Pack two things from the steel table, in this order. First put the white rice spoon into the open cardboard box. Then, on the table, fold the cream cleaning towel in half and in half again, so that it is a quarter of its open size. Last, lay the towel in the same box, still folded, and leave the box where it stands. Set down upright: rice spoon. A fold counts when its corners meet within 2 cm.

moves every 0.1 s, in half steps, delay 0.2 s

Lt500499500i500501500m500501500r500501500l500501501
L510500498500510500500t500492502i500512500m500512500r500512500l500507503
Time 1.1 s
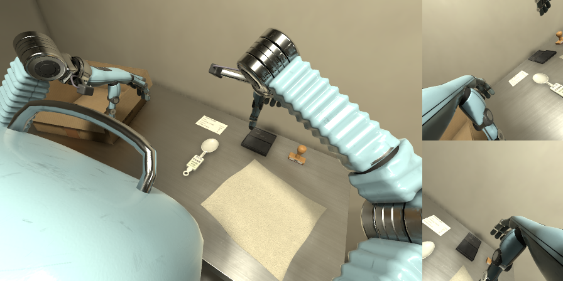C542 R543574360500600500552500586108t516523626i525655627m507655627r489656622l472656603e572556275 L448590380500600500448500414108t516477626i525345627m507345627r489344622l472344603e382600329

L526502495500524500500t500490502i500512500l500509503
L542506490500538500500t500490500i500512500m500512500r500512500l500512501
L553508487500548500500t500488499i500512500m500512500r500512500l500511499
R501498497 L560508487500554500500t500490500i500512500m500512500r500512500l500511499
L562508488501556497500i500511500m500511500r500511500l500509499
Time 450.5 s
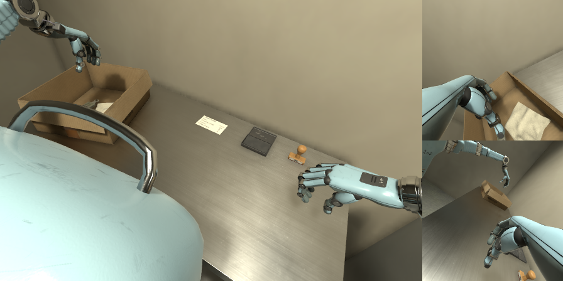C542 R577605312500600500425500566034t516564627i525614627m507614627r488615622l472617606e594576220 L400581425498599489479489403070t516454628i525368627m506367627r489367623l472364606e380557324

done
